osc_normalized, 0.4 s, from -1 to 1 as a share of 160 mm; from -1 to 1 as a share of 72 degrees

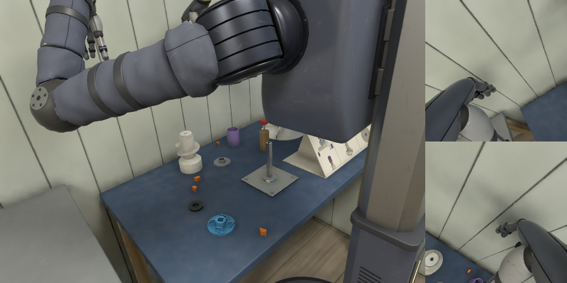R 604 -92 493, 0 0 -100, 100 0 0, 96, tips 15 -12 123, 23 106 124, 6 106 125, -10 40 68, -22 38 65. L 547 272 511, 0 0 -100, -100 0 0, 96, tips 15 12 123, 21 -106 124, 4 -106 125, -13 -107 122, -28 -104 102. Base. Camera -217 512 587, 71 -55 -44, -65 -75 -11

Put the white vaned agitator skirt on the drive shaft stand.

[-0.031, -0.118, -0.127, 0.000, 0.000, 0.000, -1.00, 0.000, 0.000, 0.000, 0.000, 0.000, 0.000, 0.000, 0.000, 0.000, 0.000, 0.000, 0.000, 0.000, 0.006, -0.016, 0.013, 0.054, -0.171, 0.000, 0.000, -0.051, -1.00, 0.000, 0.000, 0.000, 0.000, 0.000, 0.000, 0.000, 0.000, 0.000, 0.000, 0.000, 0.000, 0.000, 0.000, 0.000, 0.000, 0.000, 0.000]
